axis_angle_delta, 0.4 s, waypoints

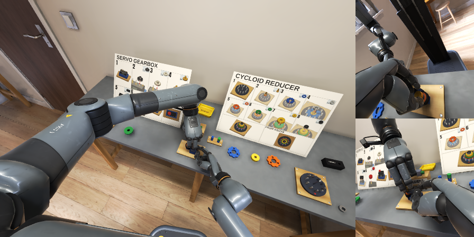R 419 -17 39, 20 80 -56, 98 -22 3, 0, tips 35 77 94, 29 110 121, 6 40 65, -13 38 59. L 493 11 69, 0 0 -100, 92 38 0, 18, tips 17 -27 124, 25 -62 125, 6 -63 124, -13 -42 58. Base. Camera 125 10 671, 63 9 -77, 14 -99 0

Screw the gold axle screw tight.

right position: -0.1 0.0 -0.7; rotation: -0.11 0.99 -0.03 2.1; thumb: 0.0 0.0 0.0; index: 0.0 -0.6 0.1; middle: 0.0 0.0 0.0; ring: 0.0 0.0 0.0
left position: -0.1 -0.2 0.4; rotation: 0.00 0.00 1.00 47.3; gripper: 3.2; thumb: 0.0 0.5 0.0; index: 0.1 -0.9 0.0; middle: 0.0 -0.7 0.1; ring: 0.0 0.1 0.7
base: 0.0 0.0 0.0
